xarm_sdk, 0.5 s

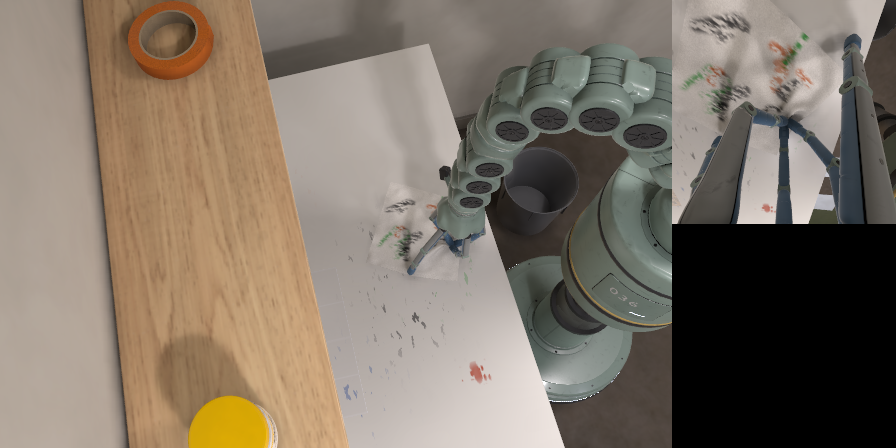R 175 -348 12, 5 1 -100, 8 100 1, 0, tips 0 0 187, 119 -39 182, 5 7 190, -4 6 190, -102 -33 190. Camera 648 -246 1341, -27 -24 -93, -53 84 -6
arm.set_servo_cartesian([175.4, -348.2, 12.5, 179.3, 2.9, 175.2])
arm.set_gripper_position(0)
arm.move_thumb(0.0, -0.4, 187.1)
arm.move_index(118.7, -38.6, 181.9)
arm.move_middle(5.1, 7.0, 189.9)
arm.move_ring(-4.3, 5.9, 190.0)
arm.move_little(-102.5, -33.3, 189.5)

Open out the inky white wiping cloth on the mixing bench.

arm.set_servo_cartesian([177.5, -356.3, 25.2, 179.3, 2.9, 175.2])
arm.move_thumb(0.0, 4.4, 185.3)
arm.move_index(118.8, -38.6, 181.8)
arm.move_middle(-1.0, -2.1, 186.3)
arm.move_ring(1.8, -2.2, 185.7)
arm.move_little(-103.0, -33.8, 189.0)
